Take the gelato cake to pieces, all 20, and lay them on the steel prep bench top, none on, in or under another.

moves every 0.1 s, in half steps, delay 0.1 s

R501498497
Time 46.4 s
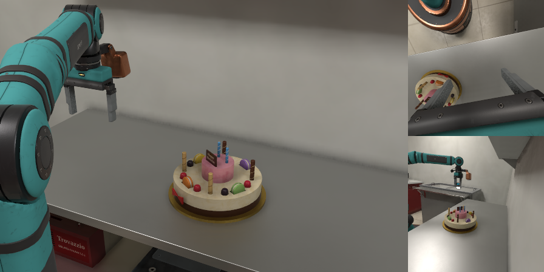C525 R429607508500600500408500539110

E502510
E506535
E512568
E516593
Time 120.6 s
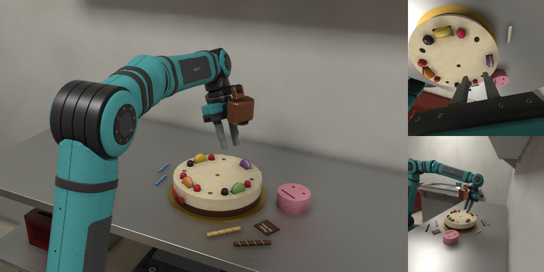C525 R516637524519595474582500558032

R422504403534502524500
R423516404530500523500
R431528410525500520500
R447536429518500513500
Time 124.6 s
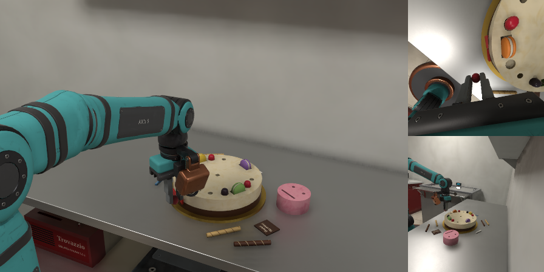C525 R481656484500600500582500557019

R496548495
R500534497
R500518497
R498506499500500500515
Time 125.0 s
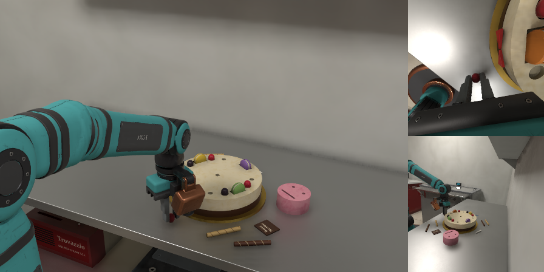C525 R480668483500600500582500557019

R498500499500500500513
hold
hold
hold
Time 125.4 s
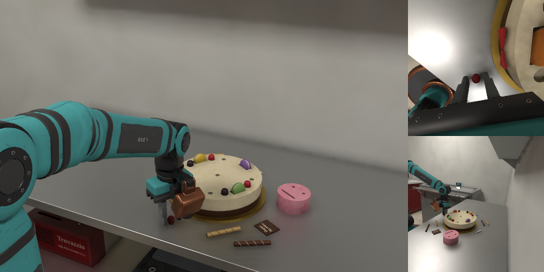C525 R480668483500600500582500557032

hold
R502472501
R502444504
R502414514
R504402525
R508400545
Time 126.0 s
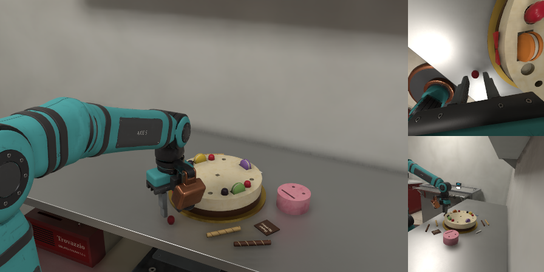C525 R480658484500600500582500557032

R513408562
R516424582
R520444594
R519472601
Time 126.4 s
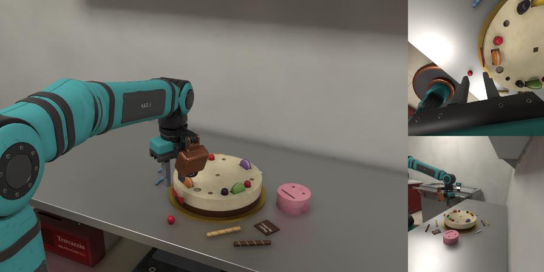C525 R483642496500600500582500557032

R521496600
R515520576
R510530548
R502524521503500500500
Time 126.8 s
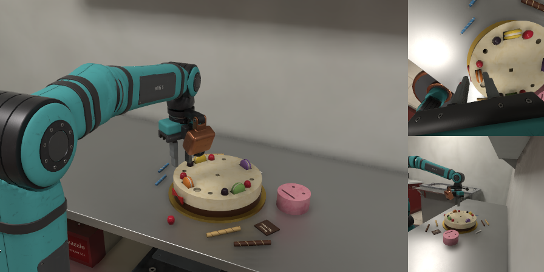C525 R486643513500600499582501557032

hold
hold
hold
R500516500
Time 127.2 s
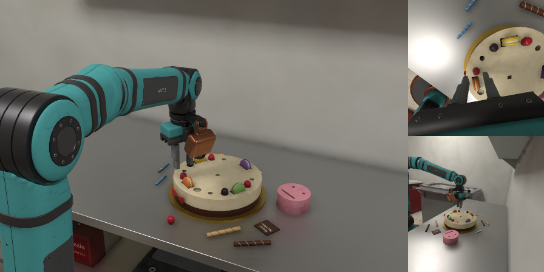C525 R486645514500600500582500557032

R500534500498500499500
R500548500
R500546500500500500493
R500530497
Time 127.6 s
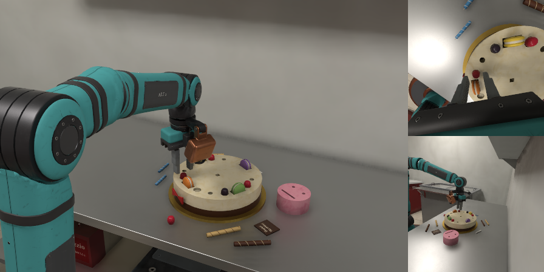C525 R486651515500600500582500557032

R500512497500500500493
hold
R500498497500500500493
hold
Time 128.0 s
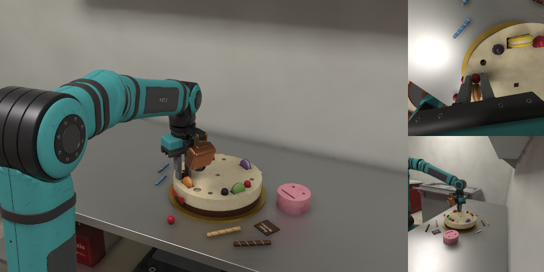C525 R486654515500600500582500557019

R501498498501500498493
hold
R498498499500500500500
hold
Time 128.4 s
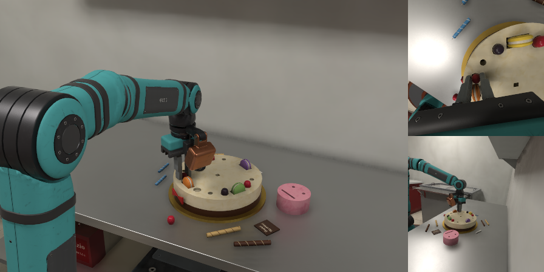C525 R487654514501600500582500557019

hold
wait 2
R500486497
R500474497
R500462497
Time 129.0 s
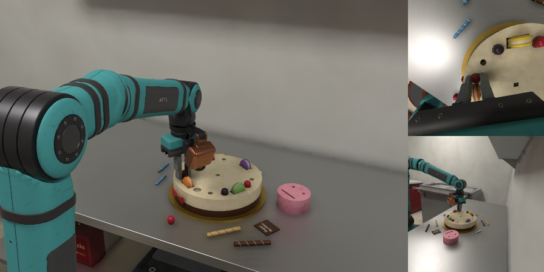C525 R486653514500600500582500557019

R498460499
R500472500
hold
hold
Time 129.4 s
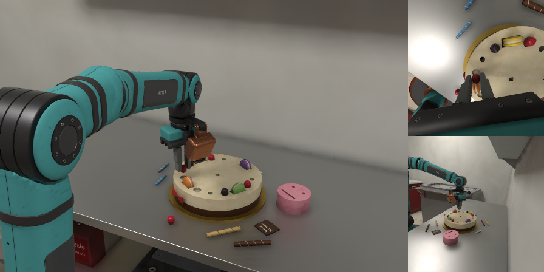C525 R486647514500600500582500557019

hold
hold
R489486488
R475478473
R456486452
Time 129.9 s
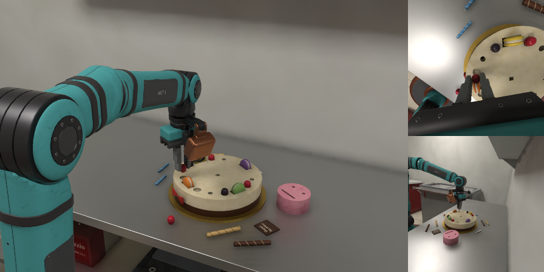C525 R486647514500600500582500557019

R441508434
R436536428
R438558432
R450576446
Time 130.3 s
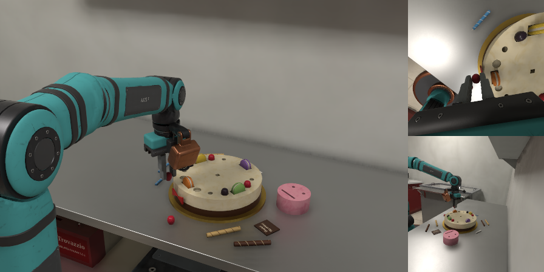C525 R475649503500600500582500557019

R466582462
R480570476
R491552489502500501500
R497536493
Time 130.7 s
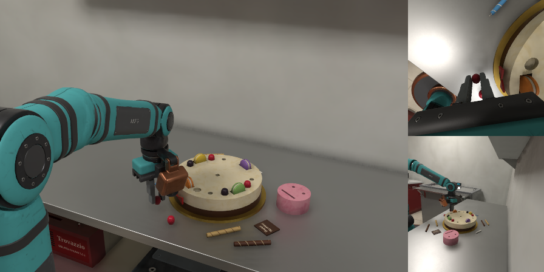C525 R469663496500600500582500557019

R500526497
R500514497
R500504500500500500514
R501500498500500500513
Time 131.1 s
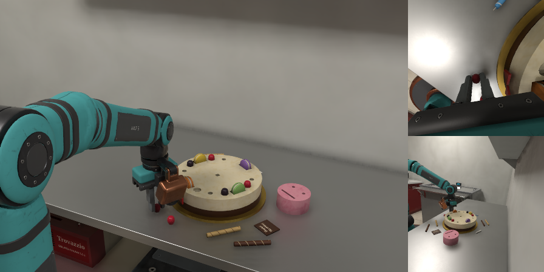C525 R469668496500600500582500557019

hold
R500498497
hold
hold
R503470500500498500500
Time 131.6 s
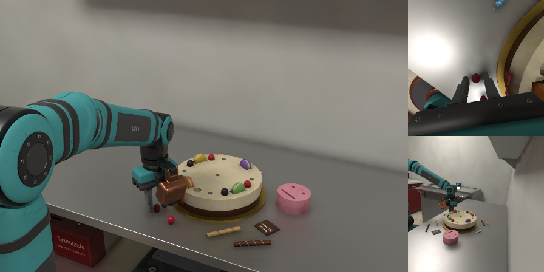C525 R469668496500600500582500557032

R507442500500494500500
R518418498500482500500
R527416497500470500500
R537422498500460500500
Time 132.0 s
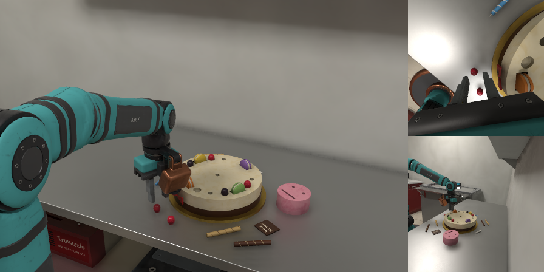C525 R472656496500600500576500565032

R544432498500458500500
R554440496500458500500
R558446496500458500500
R565454495499458498500
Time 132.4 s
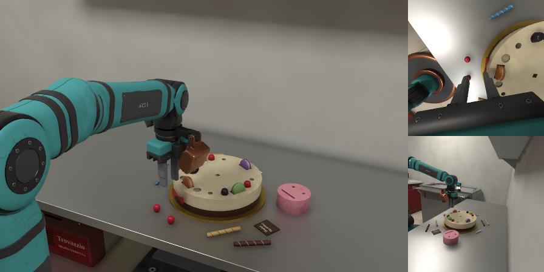C525 R480646496499600500559500580032

R568462497499458498500
R572470497501458497500
R576476495502458499500
R576484494500458500500
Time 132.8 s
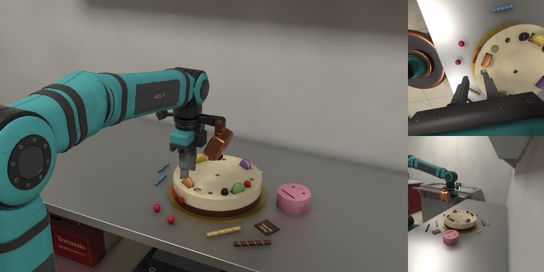C525 R492640496500600500536500593032

R578492494499458498500
R580504497499458498500
R581516496500462498500
R564528498500472500500
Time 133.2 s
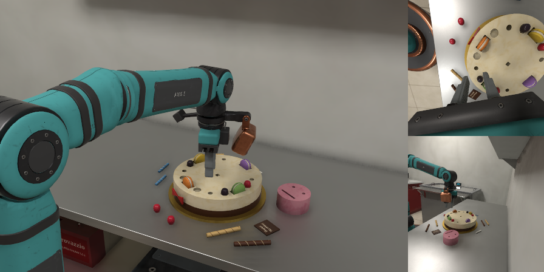C525 R508640495500600500507500600032

R544538497500484500500
R520528497
R508512498
hold
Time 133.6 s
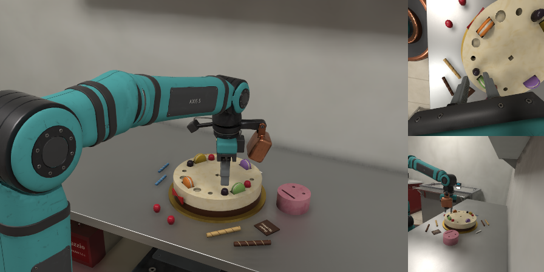C525 R514645495499600500500500600032

hold
R498498498
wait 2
R498516498
R498534498500500498500
R500546498
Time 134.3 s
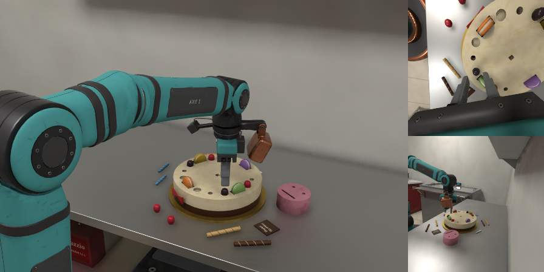C525 R514647495500600500500500600032

R500544500502500498493
R500528500
R498514498500500500493
hold
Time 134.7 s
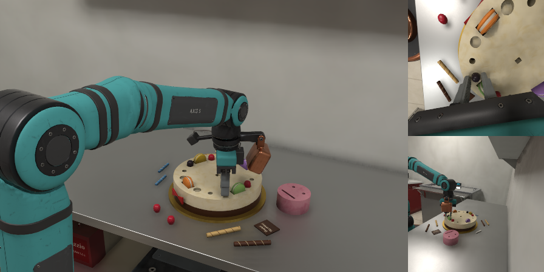C525 R514654495501600500500500600019

R498500498500500500493
hold
R498498498500500500493
hold
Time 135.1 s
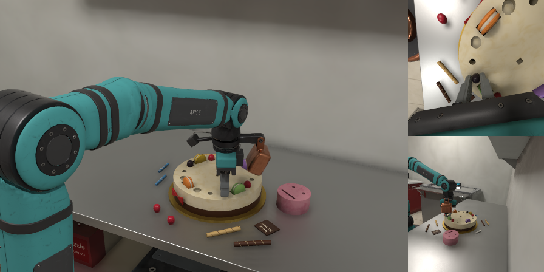C525 R514654495500600500500500600019

hold
hold
R500486500
R500472500
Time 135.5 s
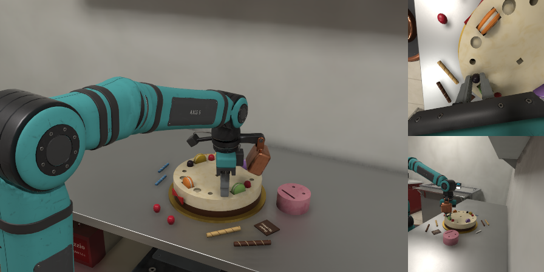C525 R514654495500600500500500600019

R500460500
R498460498500502500500
R498472498
hold
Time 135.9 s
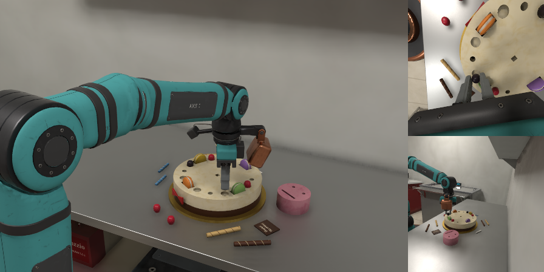C525 R514647495500600500501500600019

hold
hold
R478494480500502500500
R456490460500506500500
R433492439502520500500
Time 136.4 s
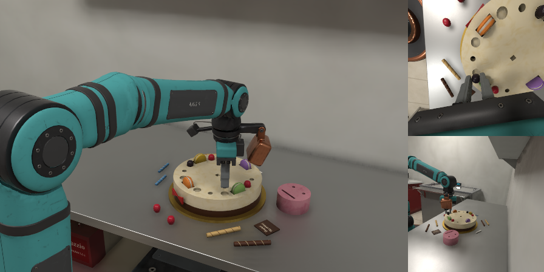C525 R513647493500600500502500600019

R424502430502532500500
R424522428500540500500
R430542433500542502500
R443564445500542502500
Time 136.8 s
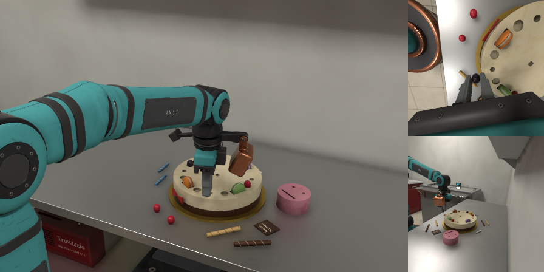C525 R501648483501600501518499598019

R457580461500538502500
R476576476498526501500
R489562489
R496544495
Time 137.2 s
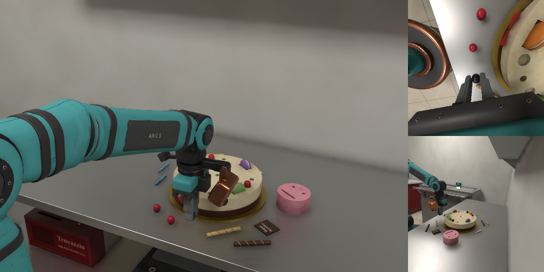C525 R493661475500600501540500592019

R498532496
R499518498
R499506498502500499514
R499500498502500499513
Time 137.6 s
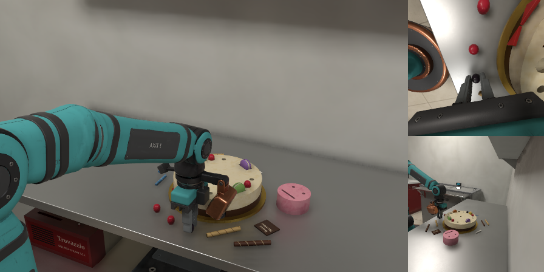C525 R493668474500600500542500591019

R499498498
hold
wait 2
R499470503498500501500
R501440506498498501500
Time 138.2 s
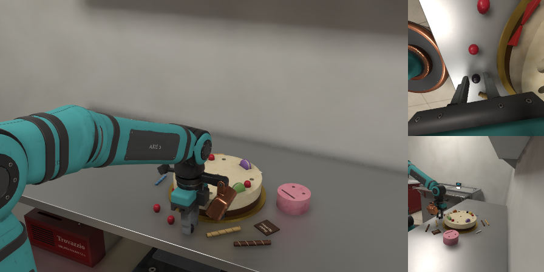C525 R493668474500600501542499591032

R503410521498494501500
R508398536500488500500
R510398559500484500500
R514408576500482500500
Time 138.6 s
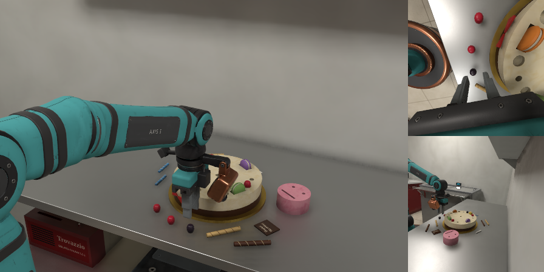C525 R493655478500600500539500592032

R518422592500480500500
R521436603500478500500
R521452611500478500500
R520466617500478500500
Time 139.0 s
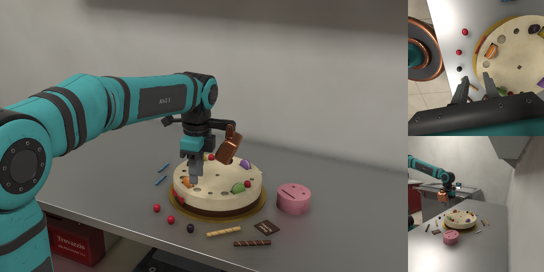C525 R497639496500600499525501597032

R523480620500478500500
R525490619500478500500
R523500620502478502500
R522508620502480502500
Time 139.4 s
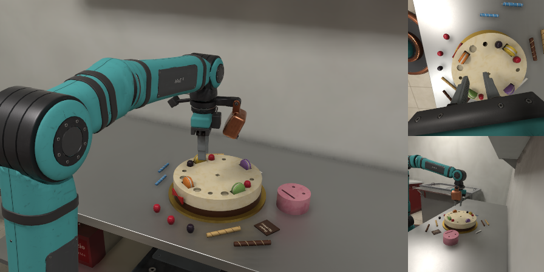C525 R501636517500600499512501599032

R522522616502482500500
R521534607502484500500
R515542579
R511540552
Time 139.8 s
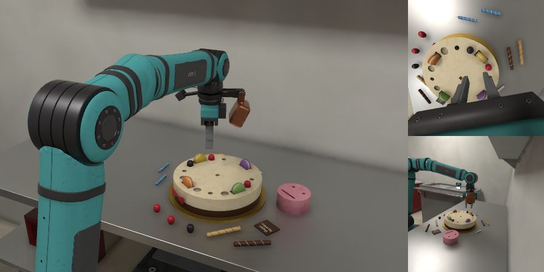C525 R505639536500600499502501600032

R504528524
hold
hold
hold
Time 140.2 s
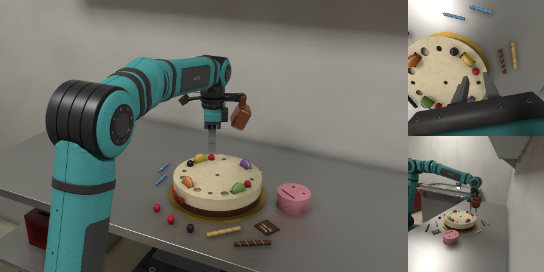C525 R506645543500600500500500600032

R500516498500498498500
R500534498
R498546498
R498542498500498500493
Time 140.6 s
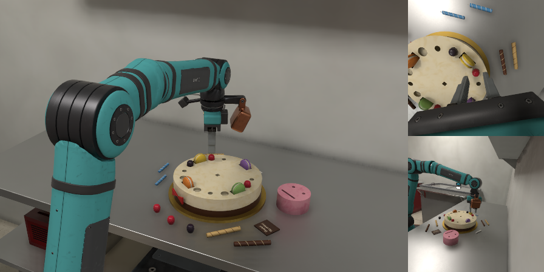C525 R506649543500600500499500600032

R500526498
R500512498500500500493
R500502498
R498500498502500500493
